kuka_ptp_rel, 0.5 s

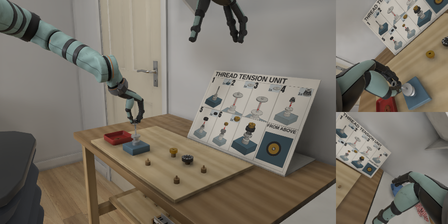R joints 120 32 -99 90 -119 78 -115, 510 38 382, 0 0 -100, 100 0 0, 81, tips 13 -10 103, 18 89 104, 3 89 105. L joints 33 83 -58 114 51 -68 107, 427 414 125, 0 0 -100, -89 -46 0, 12, tips 12 -27 104, 20 -50 106, 5 -52 105. Torso joints 341. Base. Camera 234 -438 367, 33 91 -24, 94 -35 -1

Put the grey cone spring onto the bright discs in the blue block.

R: PTP_REL {A1 0.04, A2 0.04, A3 0.01, A4 0.11, A5 -0.02, A6 0.02, A7 0.07}
L: PTP_REL {A1 -0.95, A2 -1.31, A3 -0.29, A4 -1.22, A5 -1.91, A6 0.74, A7 0.24}
L: GRIP(0.0)
